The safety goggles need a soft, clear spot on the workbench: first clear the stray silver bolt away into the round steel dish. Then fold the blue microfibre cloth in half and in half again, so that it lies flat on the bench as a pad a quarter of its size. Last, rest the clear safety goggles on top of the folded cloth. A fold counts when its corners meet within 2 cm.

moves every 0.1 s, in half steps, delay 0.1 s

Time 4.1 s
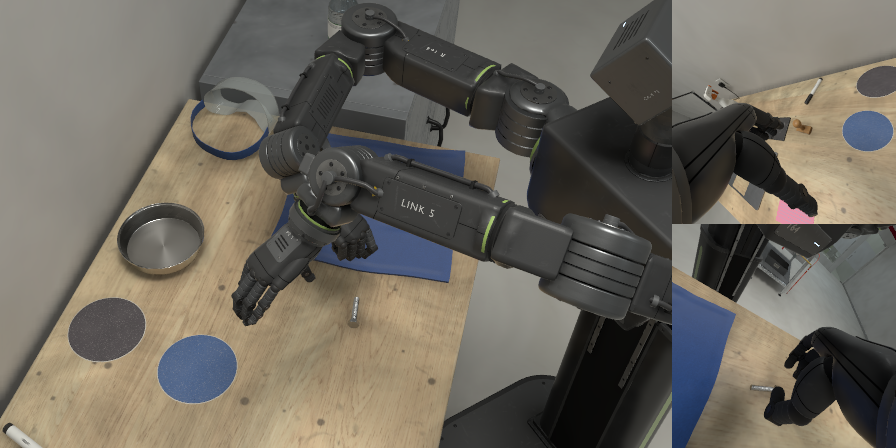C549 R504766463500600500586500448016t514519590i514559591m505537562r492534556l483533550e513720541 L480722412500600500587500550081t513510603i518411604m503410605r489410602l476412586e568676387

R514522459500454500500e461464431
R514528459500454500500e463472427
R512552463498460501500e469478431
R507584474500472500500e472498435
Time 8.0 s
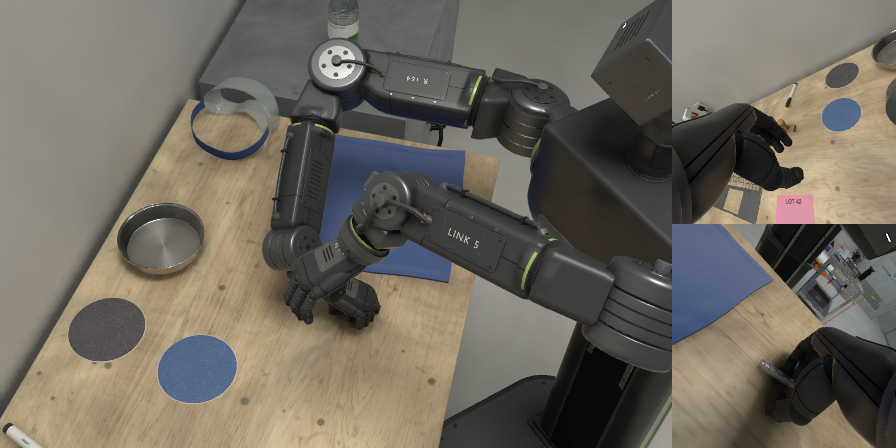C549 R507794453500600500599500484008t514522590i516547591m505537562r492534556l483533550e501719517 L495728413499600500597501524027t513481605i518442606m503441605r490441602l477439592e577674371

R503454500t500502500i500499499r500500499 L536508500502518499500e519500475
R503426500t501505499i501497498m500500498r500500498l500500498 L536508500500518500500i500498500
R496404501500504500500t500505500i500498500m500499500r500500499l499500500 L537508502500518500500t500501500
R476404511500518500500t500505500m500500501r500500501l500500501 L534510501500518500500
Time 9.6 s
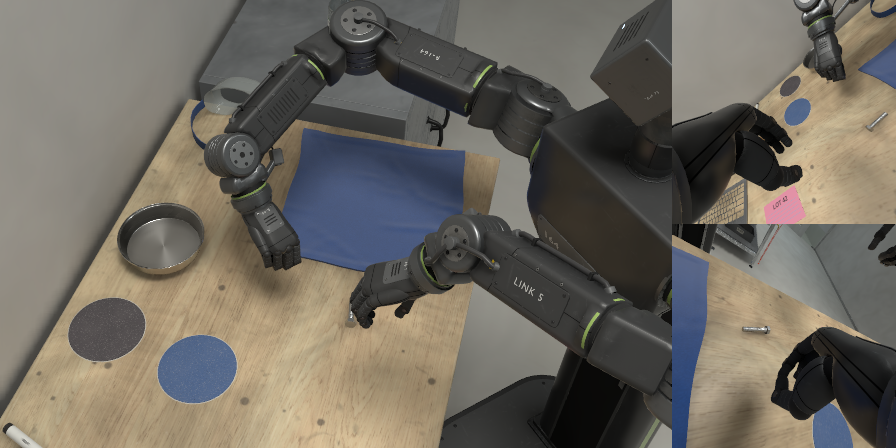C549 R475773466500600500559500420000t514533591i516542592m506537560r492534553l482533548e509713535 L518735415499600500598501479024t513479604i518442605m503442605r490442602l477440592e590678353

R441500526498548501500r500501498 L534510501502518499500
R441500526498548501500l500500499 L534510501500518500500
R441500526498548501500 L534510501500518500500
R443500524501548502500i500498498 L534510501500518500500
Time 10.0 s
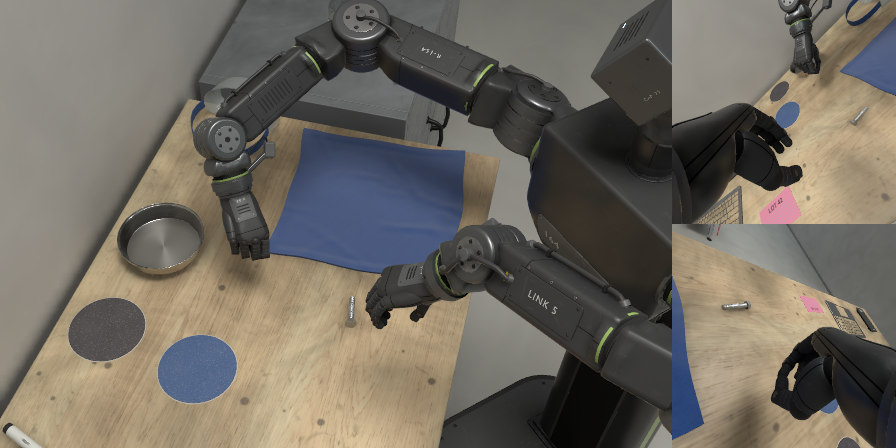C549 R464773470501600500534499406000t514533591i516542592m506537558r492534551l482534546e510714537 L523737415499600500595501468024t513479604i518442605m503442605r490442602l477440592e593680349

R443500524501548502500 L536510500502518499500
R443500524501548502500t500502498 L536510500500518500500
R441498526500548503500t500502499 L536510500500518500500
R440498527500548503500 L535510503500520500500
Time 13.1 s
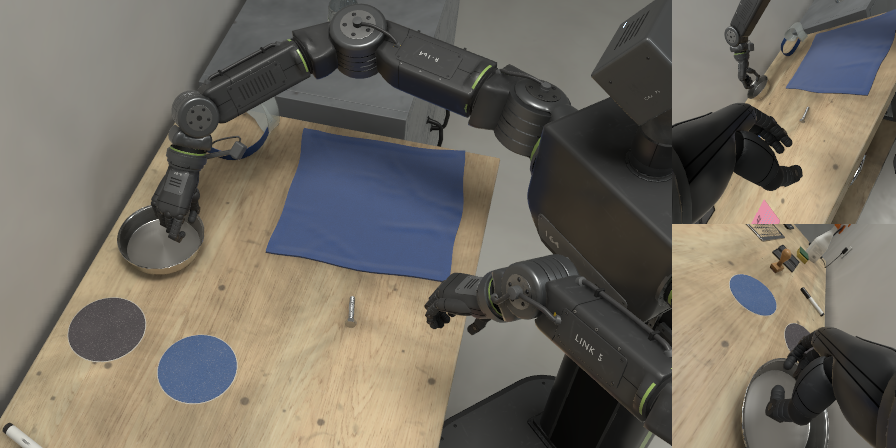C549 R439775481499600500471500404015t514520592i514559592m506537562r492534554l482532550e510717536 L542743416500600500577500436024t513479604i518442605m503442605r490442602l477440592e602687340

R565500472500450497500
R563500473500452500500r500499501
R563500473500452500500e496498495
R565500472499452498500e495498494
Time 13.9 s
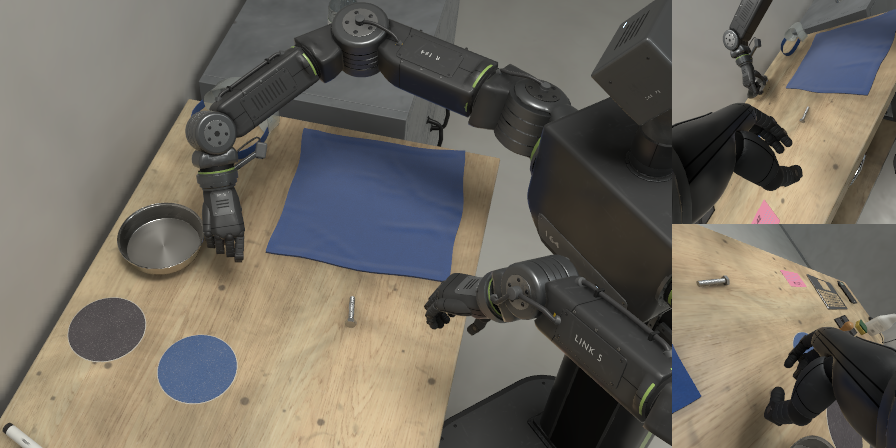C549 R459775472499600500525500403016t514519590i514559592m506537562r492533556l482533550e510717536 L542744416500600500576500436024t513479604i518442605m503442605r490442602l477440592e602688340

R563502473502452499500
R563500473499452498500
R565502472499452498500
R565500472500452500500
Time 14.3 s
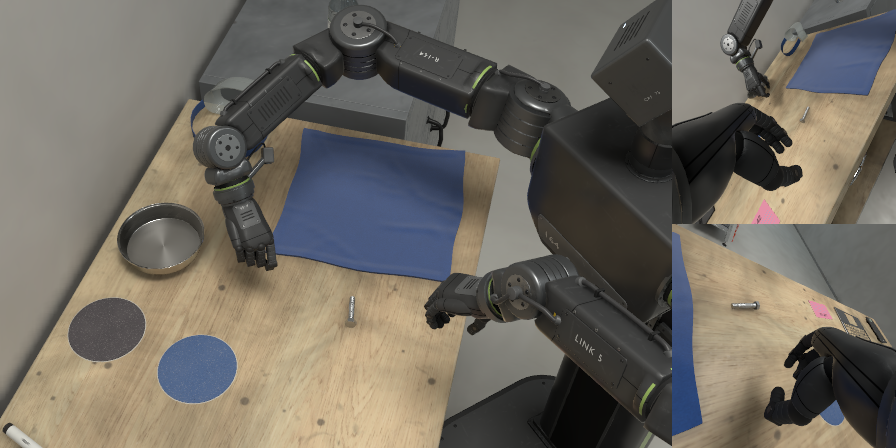C549 R469776468499600500552500414016t514519590i514559592m506537562r492533556l482533550e509717535 L542743416500600500577500436024t513479604i518442605m503442605r490442602l477440592e602688340

R565500472502452499500
R566502471502452499500e487496477
R566506471502452499500e486494473
R569512471500452500500e486496473
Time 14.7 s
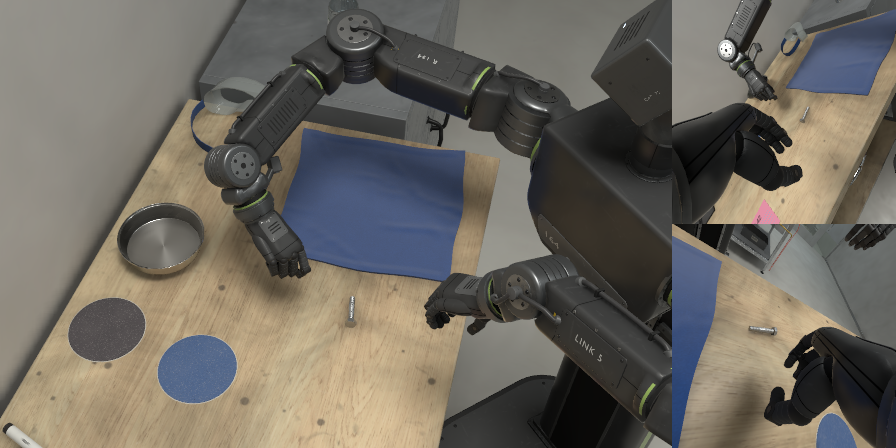C549 R480776463500600500574501433016t514519590i514559592m506537562r492533556l482533550e507717532 L542743416500600500577500436024t513479604i518442605m503442605r490442602l477440592e602687340

R569518471499452498500e484498467
R569526471499452498500e484504467
R567532473500452497500
R567540473500452500500e481510456
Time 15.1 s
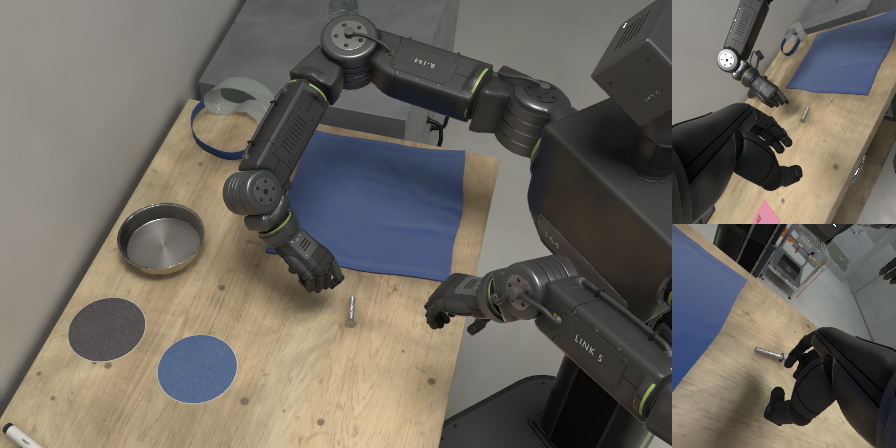C549 R494780458500600500592500461016t514519590i514559592m506537562r492533556l482533550e504717525 L542743416500600500577500436024t513479604i518442605m503442605r490442602l477440592e602687340

R563544473500454500500e480498445
R556548477500460500500e482498448
R544546481500468500500
R528544491
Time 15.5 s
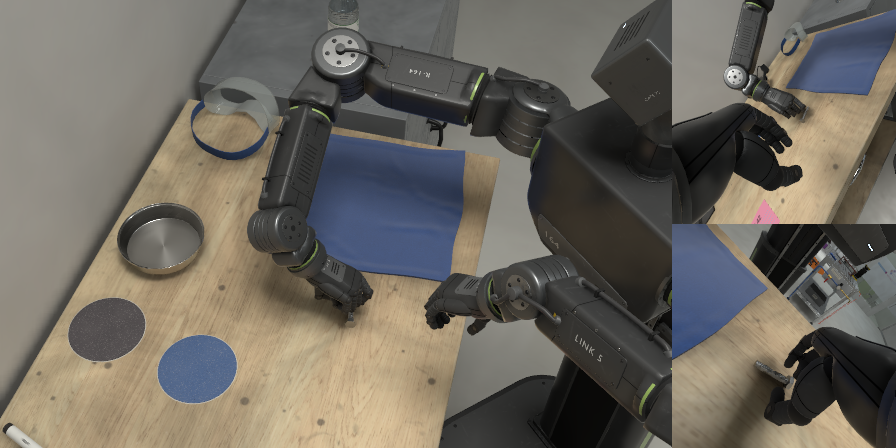C549 R503787453500600500599500484016t514519590i514559592m506537562r492533556l482533550e502717519 L542744416500600500577500436024t513479604i518442605m503442605r490442602l477440592e602688340

R515538496500492500500
R506524501
R503512500
hold
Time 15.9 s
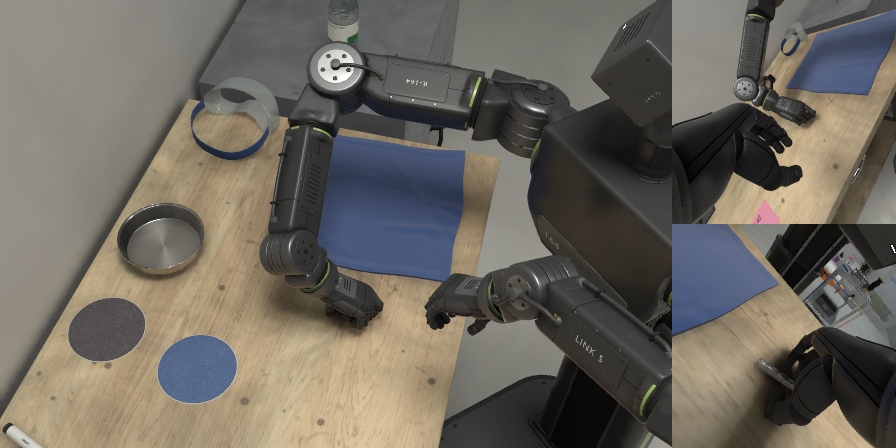C549 R506794452500600500600500493016t514519590i514559592m506537562r492533556l482533550e500720515 L542743416500600500577500436024t513479604i518442605m503442605r490442602l477440592e602688340

hold
Ri499500501
Rt500503500i499498501
Rt501505500i500496501
hold
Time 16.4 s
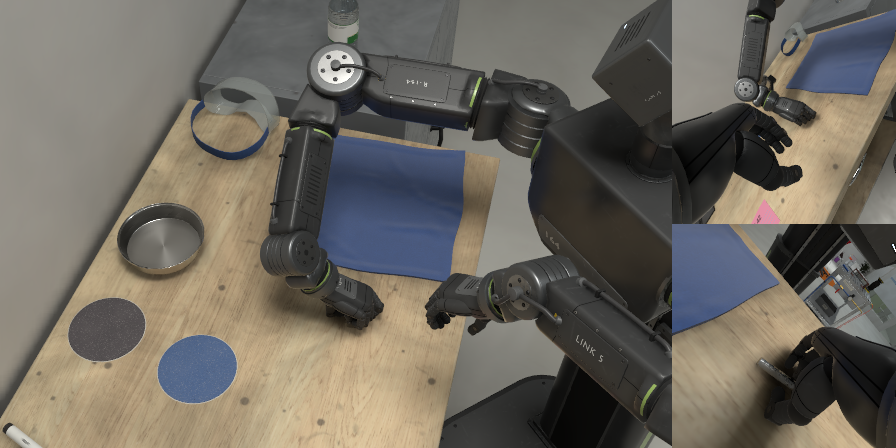C549 R506794452500600500600500493013t514521590i514558591m506537562r492533556l482533550e500720515 L543743416500600500577500436024t513479604i518442605m503442605r490442602l477440592e602688340

Ri500496501
Rt500502500i500496501
Ri501496501
Rt500502500i501496501
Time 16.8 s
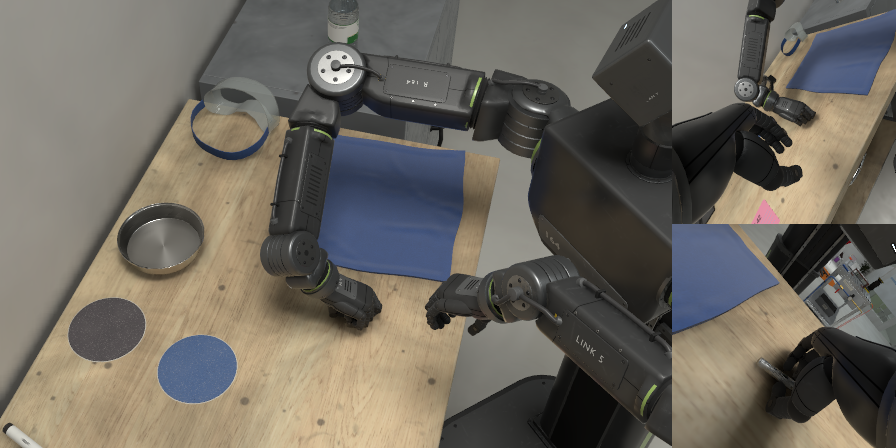C549 R507794452500600500600500493007t515525590i515553591m506537562r492533556l482533550e500720515 L543743416500600500577500436024t513479604i518442605m503442605r490442602l477440592e602688340

Rt500502500i501496501
Rt500503500i500496500
Rt500503500i500496500
Rt500503500i500496501
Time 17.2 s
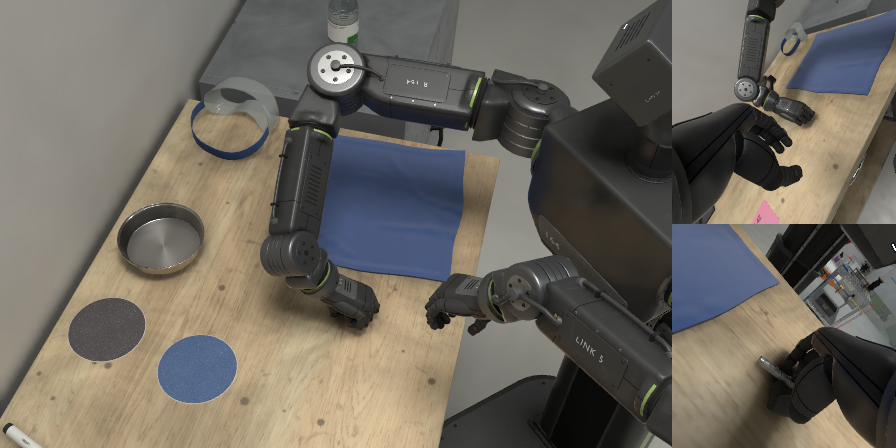C549 R506795452500600500600500493003t515527590i516548591m506537562r492533556l482533550e500720515 L543743416500600500577500436024t513479604i518442605m503442605r490442602l477440592e602688340

Rt500503500i500498501
Rt500500499i500499500r500500499
Rt500503498i500498498m500500498r500500498l501501498
Rm500500497r500500497
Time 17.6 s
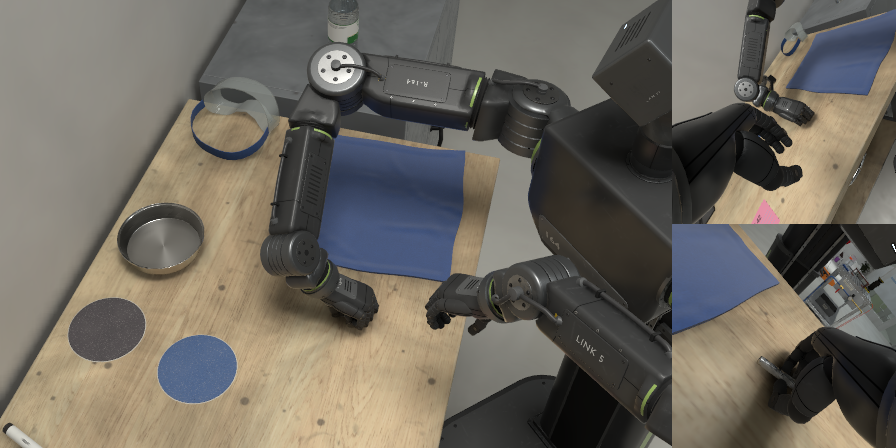C549 R506795452500600500600500493002t514528590i516547591m506537562r492533555l482533549e500720515 L543743416500600500577500436024t513479604i518442605m503442605r490442602l477440592e602688340

Rt501504499i501496499
Rm500500497r500500497l500500498
Rm500500497 L503500500
Rr500500498l500500498
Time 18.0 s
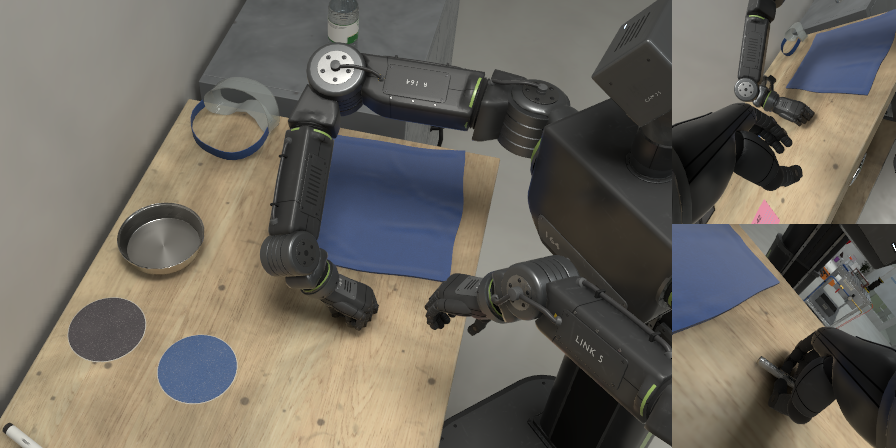C549 R506795452500600500600500493001t515528590i516547591m506537558r492533552l482534547e500720515 L543743416500600500577500436024t513479604i518442605m503442605r490442602l477440592e602688340

Rt500504499m500500497r500500498l500500498
R500500503
R501494502
R503486500m500501499r500501499l500501499
R504476499
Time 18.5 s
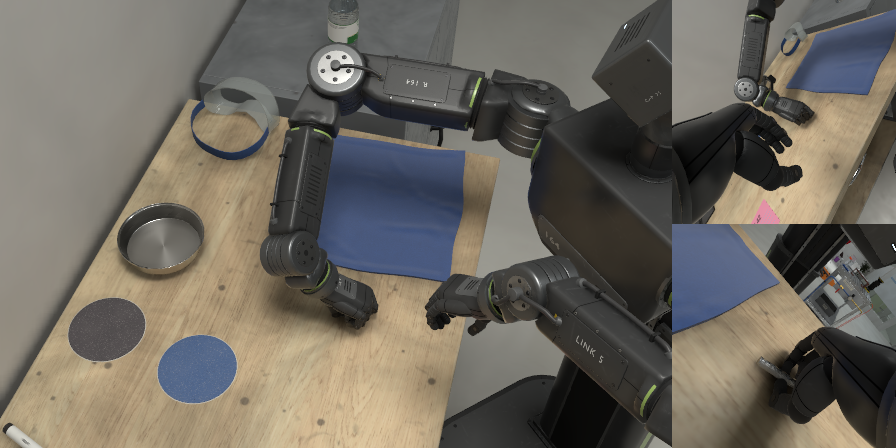C549 R506794452500600500600500493001t514529590i516547591m506537555r492533550l482534545e500720515 L543744416500600500577500436024t513479604i518442605m503442605r490442602l477440592e602688340

R504466499
R504450499
R504436499i500496498r499501499e505470509
R503448500
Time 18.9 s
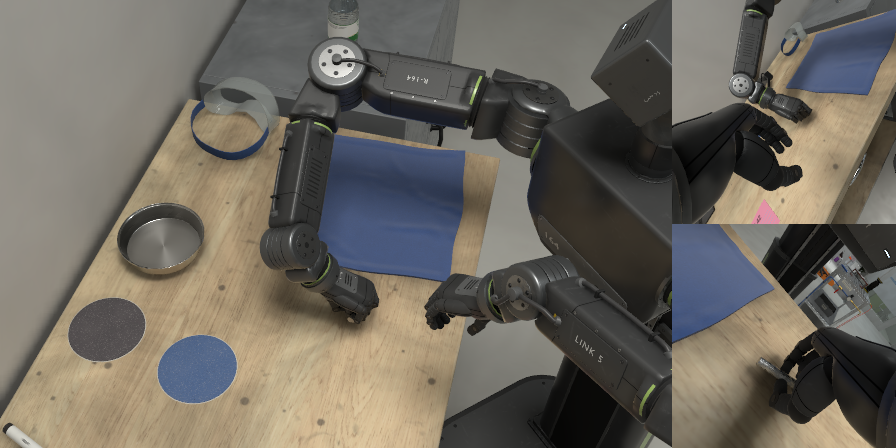C549 R507788452500600500600500493001t514529590i516547592m506538554r492534549l482535544e501716517 L542744416500600500577500436024t513479604i518442605m503442605r490442602l477440592e602688340

hold
hold
hold
hold
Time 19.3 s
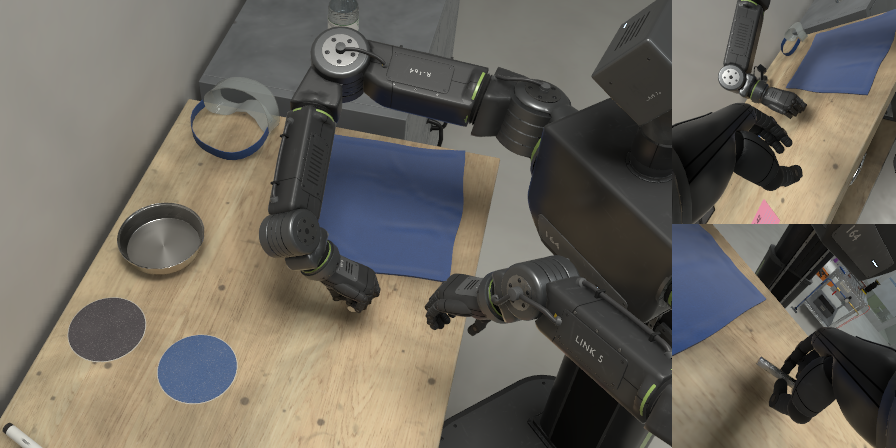C549 R507783452500600500600500493001t514529590i515547592m506538554r491535549l482535544e501714517 L542744416500600500577500436024t513479604i518442605m503442605r490442602l477440592e602688340

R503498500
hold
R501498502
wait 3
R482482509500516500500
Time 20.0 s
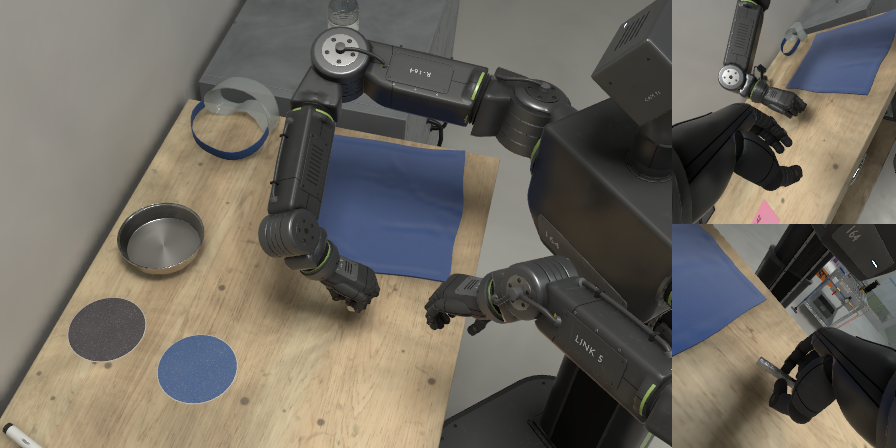C549 R507783452500600500600500493001t514529590i515547592m506538554r491535549l482535544e501714517 L542744416500600500577500436024t513479604i518442605m503442605r490442602l477440592e602688340

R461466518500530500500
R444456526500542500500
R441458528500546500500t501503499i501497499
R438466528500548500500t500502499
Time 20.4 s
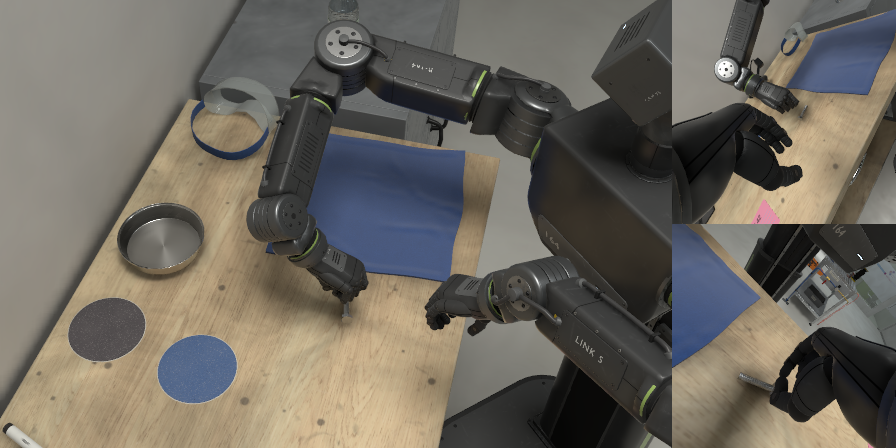C549 R501778454500600500598500479000t515532589i516544590m506538554r491535549l482535544e503714522 L543744416500600500577500436024t513479604i518442605m503442605r490442602l477440592e602688340

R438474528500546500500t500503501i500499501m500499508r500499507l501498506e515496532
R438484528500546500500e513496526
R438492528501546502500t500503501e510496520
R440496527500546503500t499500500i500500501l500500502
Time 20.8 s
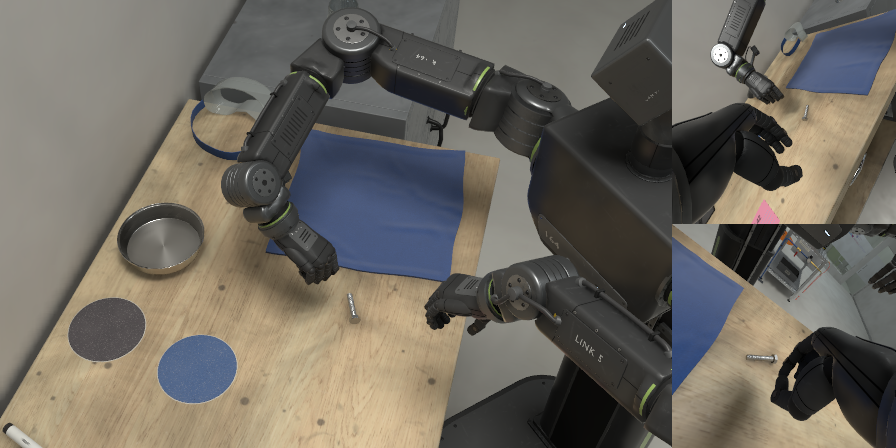C549 R488773460501600500586499449000t515533590i516544591m506536561r491534555l482533549e506713530 L542744416500600500577500436024t513479604i518442605m503442605r490442602l477440592e602688340

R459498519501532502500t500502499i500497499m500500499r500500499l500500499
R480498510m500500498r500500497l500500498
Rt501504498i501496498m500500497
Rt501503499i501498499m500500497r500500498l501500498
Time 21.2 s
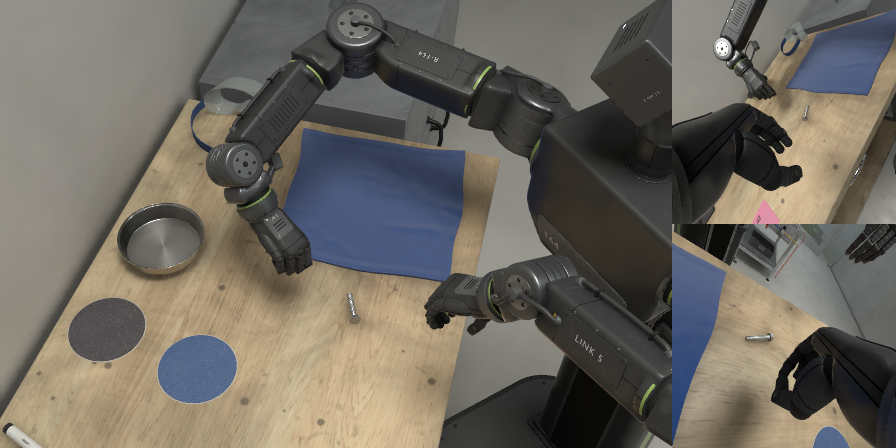C549 R481773463500600500576500435000t514533591i516543592m506537561r491534554l482533549e507713531 L542744416500600500577500436024t513479604i518442605m503442605r490442602l477440592e602688340

Rr500500498
R515502496500490500500t500500499i500500499r500500499
R528506491500476500500t500494500i499507500m500500502r500500501l500500501
R542510485500462500500t499488501i498514500m499500504r500500503l500500502
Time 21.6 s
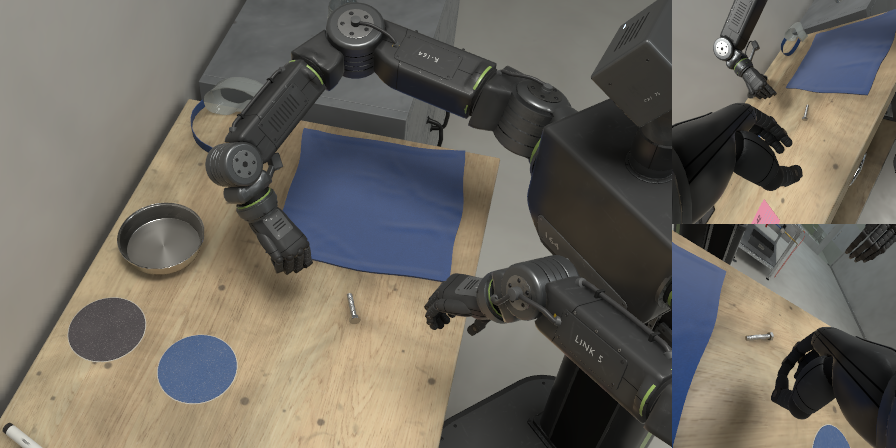C549 R482774463500600500577500437000t515533590i517543592m506537558r491534552l483533547e507713531 L542744416500600500577500436024t513479604i518442605m503442605r490442602l477440592e602688340

R545512483500456500500t500487500i498515500l500500503
R546512481500456500500i498510500l500500501
R545512483500456500500m500500501r500500501l500500501
R546512484500456500500e486494465
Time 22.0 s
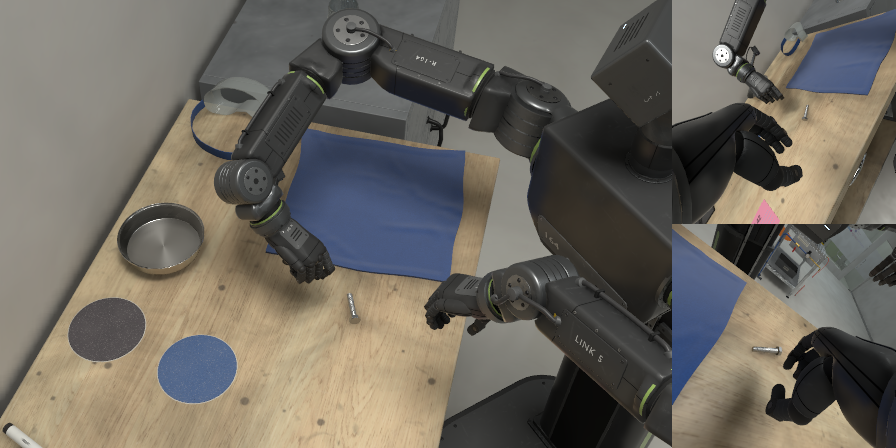C549 R488776460500600500590500455013t514521590i515558591m505537562r491534555l482533550e505714528 L542744416500600500577500436024t513479604i518442605m503442605r490442602l477440592e602688340

R546512484500456500500e487484464
R548512483500458500500e487476457
R546516481500458500500e487484457
R545524483500458500500e487492457
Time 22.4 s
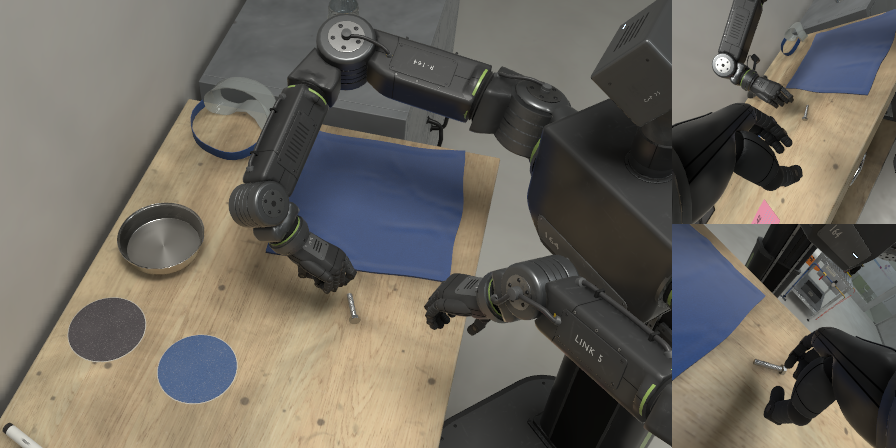C549 R496778457500600500598500481015t514520590i514559592m505536562r491534555l482532550e503712522 L542744416500600500577500436024t513479604i518442605m503442605r490442602l477440592e602688340

R545536483500456500500e485504451
R540548486500462500500
R534558488499470498500
R522552493500480500500
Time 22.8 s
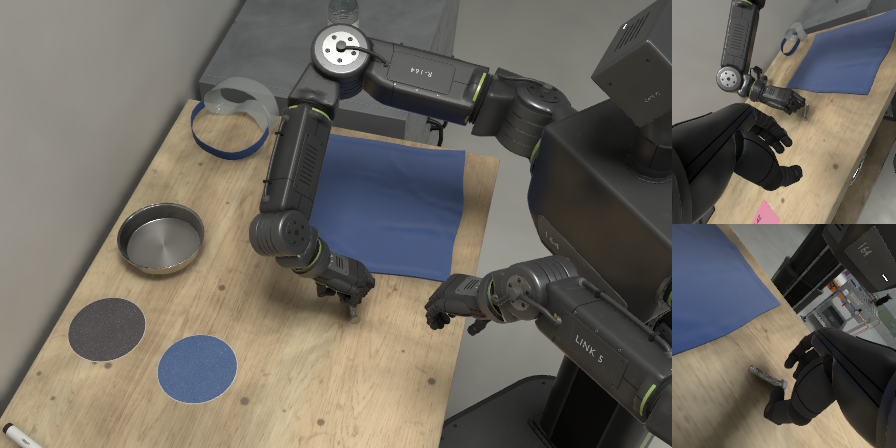C549 R504785454500600500600500509015t514520590i514559592m505536562r491534555l482532550e500713513 L543744416500600500577500436024t513479604i518442605m503442605r490442602l477440592e602688340

R513542497
R507532499
R503528500
R503520500
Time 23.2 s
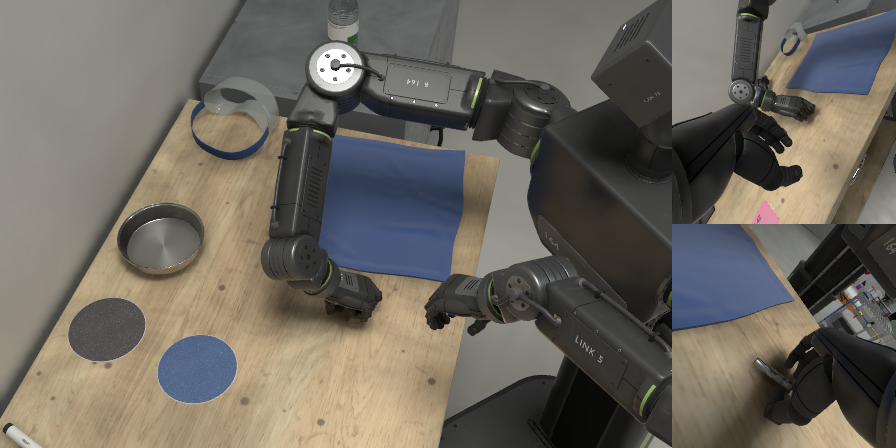C549 R506793454500600501599500515015t514520590i514559592m505536562r491534555l482532550e499716510 L542744416500600500577500436024t513479604i518442605m503442605r490442602l477440592e602688340

hold
hold
hold
hold
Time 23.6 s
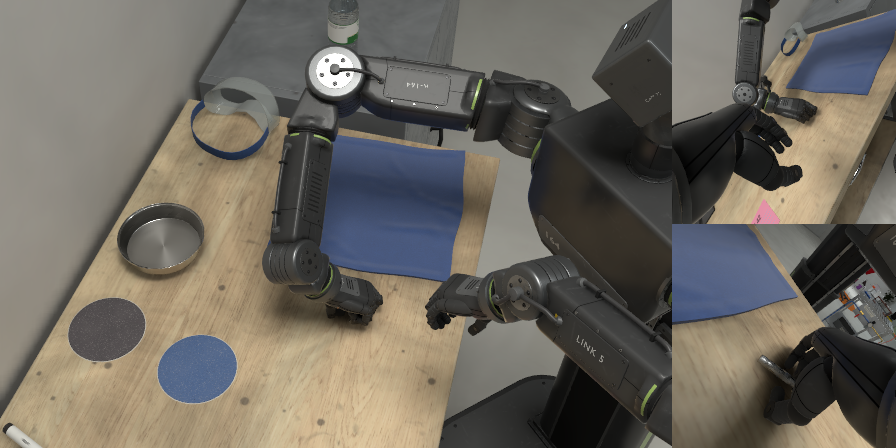C549 R506795453500600500599500515015t514520590i514558590m505536562r491534555l482532550e499717510 L543744416500600500577500436024t513479604i518442605m503442605r490442602l477440592e602688340

Rt499500501
Rt500505500i500496501
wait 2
Ri500496501
Ri500496501
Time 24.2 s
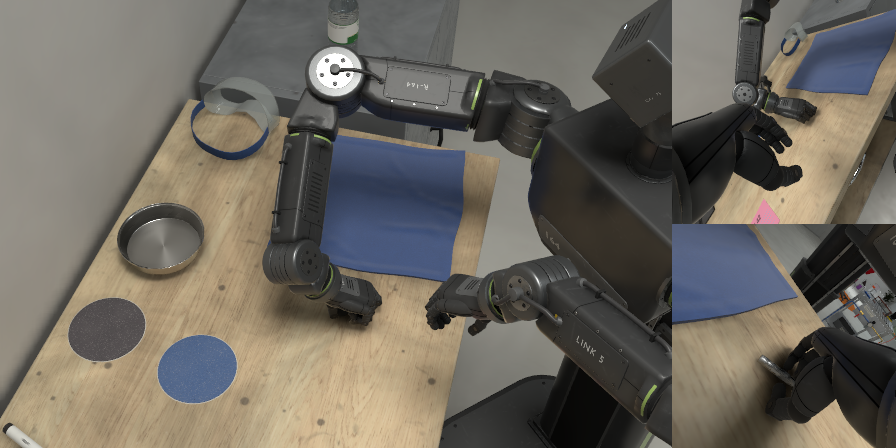C549 R507795453500600500599500515009t514524590i515555591m505536562r491534555l482532550e499717510 L543744416500600500577500436024t513479604i518442605m503442605r490442602l477440592e602688340

Rt500502500
Rt500502501i500496501
Rt500503501i500496501
hold
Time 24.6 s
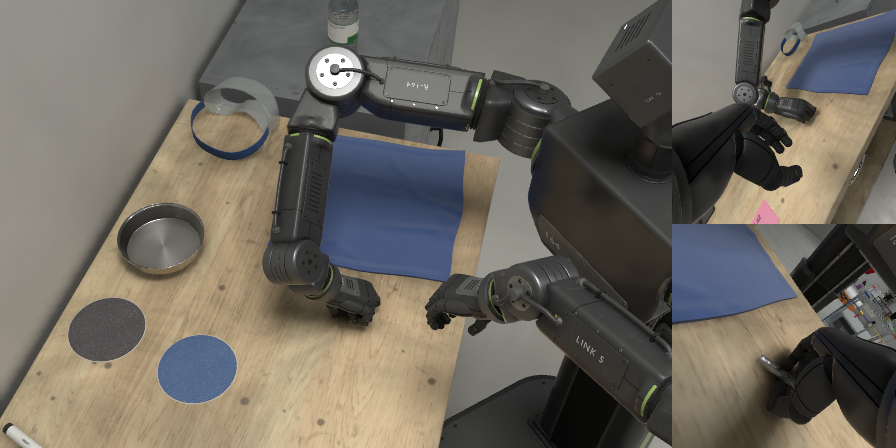C549 R507795453500600500599500515005t514526590i515551591m505536562r491534555l482532550e499717510 L543744416500600500577500436024t513479604i518442605m503442605r490442602l477440592e602688340

Rt500503500i500496501
Ri500496501
Rt500503500i500496501
Rt500500499i500499500
Rt501503498i501498498m500500498r500500498l500501498
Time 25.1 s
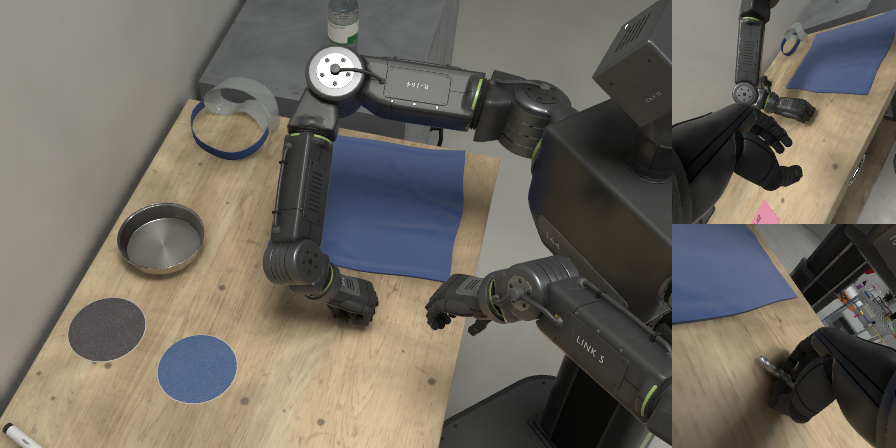C549 R507794453500600500599500515001t514528591i515547591m505536562r491534555l482532550e499717510 L543744416500600500577500436024t513479604i518442605m503442605r490442602l477440592e602688340

Rm500500497l501500498
Rt501504499i501496499r500500497
Rm500500497l501500498
Rm500500497r500500498
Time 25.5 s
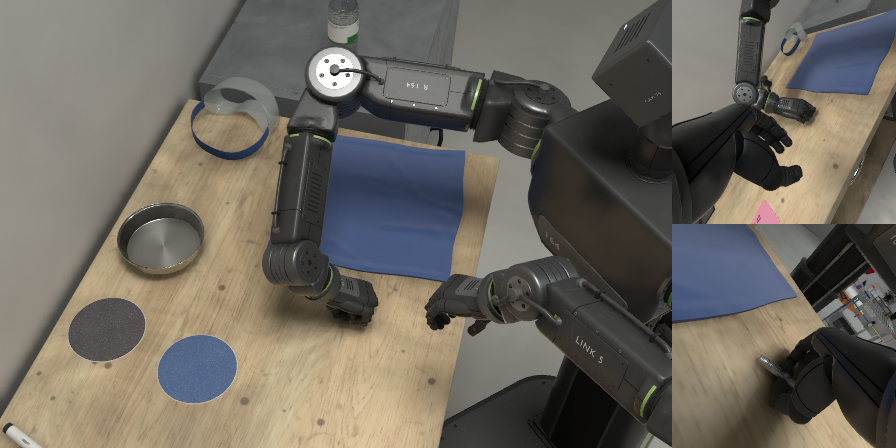C549 R506795453500600500599500515000t515529590i516547590m505536559r492534553l482533548e499717510 L543744416500600500577500436024t513479604i518442605m503442605r490442602l477440592e602688340

Rr500500498l500500498
Rm500500497r500500498l500500498
R501498502
R500492500e500490497
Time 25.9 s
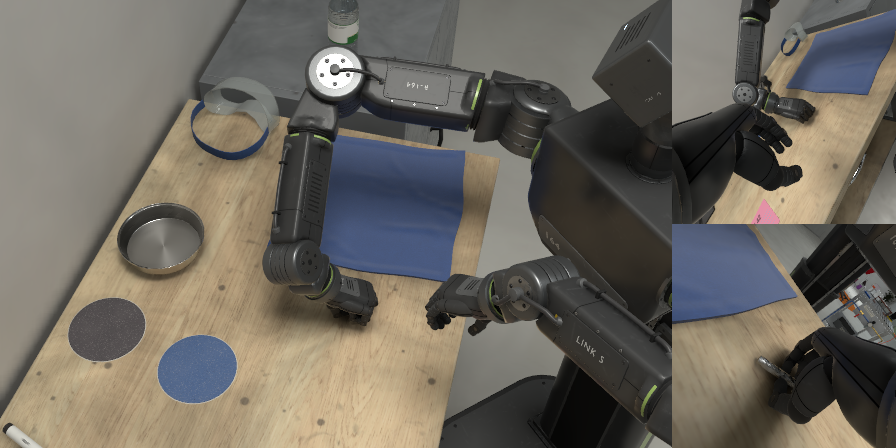C549 R507795453500600500599500515000t515529590i516547591m505537556r492534551l482533546e499717510 L543744416500600500577500436024t513479604i518442605m503442605r490442602l477440592e602688340

R502486499m500501499r500501498l500501499
R503478500
R501470502
R500460503500502500500
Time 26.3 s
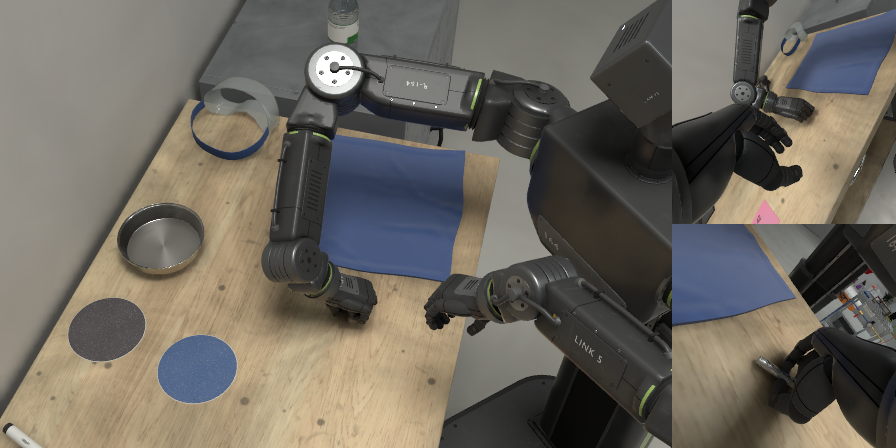C549 R506793453500600500599500515001t515529590i516547591m505537555r492534549l482534545e499715510 L542744416500600500577500436024t513479604i518442605m503442605r490442602l477440592e602688340

R482458509500512500500
R458462518500528500500
R440472527500540500500e510494535
R432478530500546500500e511496537
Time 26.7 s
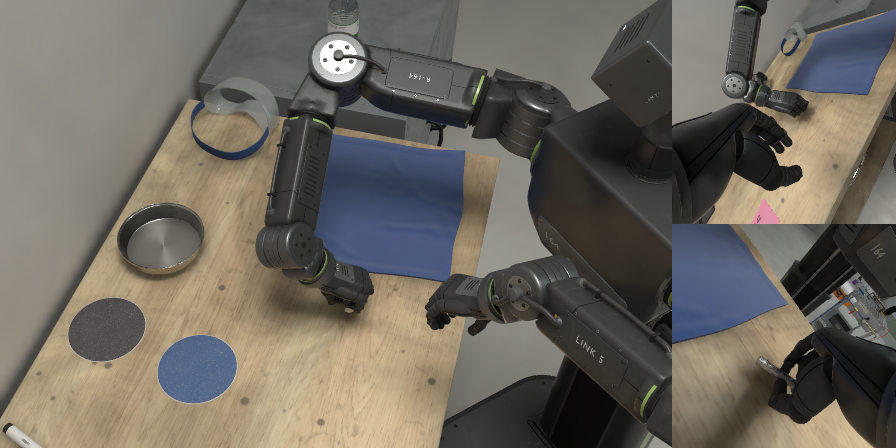C549 R503786454500600500600500508001t515529590i516547591m505537555r492535549l482534544e500713514 L543744416500600500577500436024t513479604i518442605m503442605r490442602l477440592e602688340

R432482530500548500500e510498533
R434482529500548500500
R434482529500548500500
R434482529500548500500
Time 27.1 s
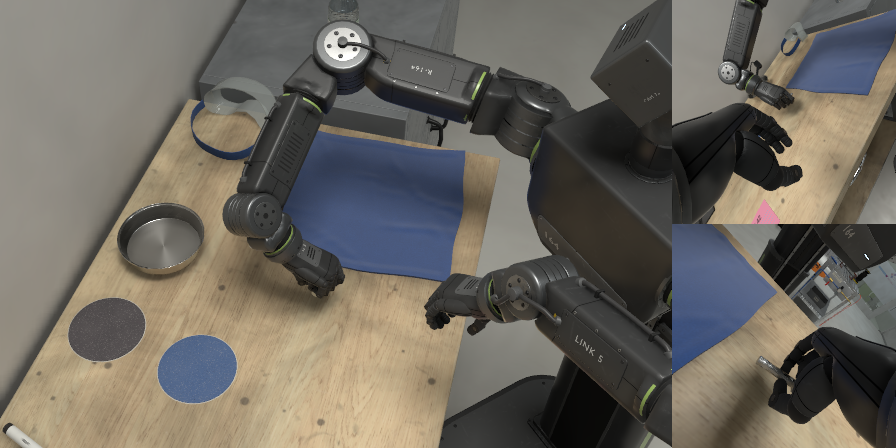C549 R490782460500600500597500476001t515529590i516547591m505537555r492535549l482534544e503713522 L542744416500600500577500436024t513479604i518442605m503442605r490442602l477440592e602688340

R434482529501546502500
R434482529500546503500
R434482529500546503500e505500513
R434482529501548502500e506498511
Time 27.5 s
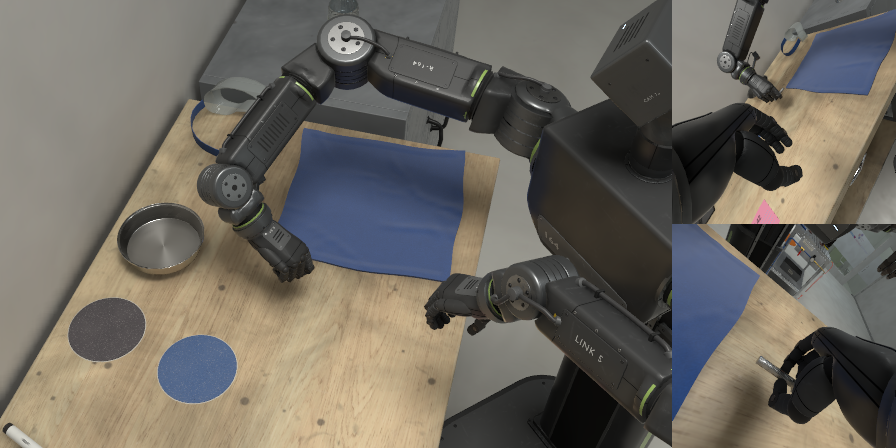C549 R477780465500600500586500450001t515529590i516547591m505537555r492535549l482534544e504714526 L542744416500600500577500436024t513479604i518442605m503442605r490442602l477440592e602688340

R434482529501548502500e504494505
R431482529501548502500
R431484529500546500500
R432488530500546500500
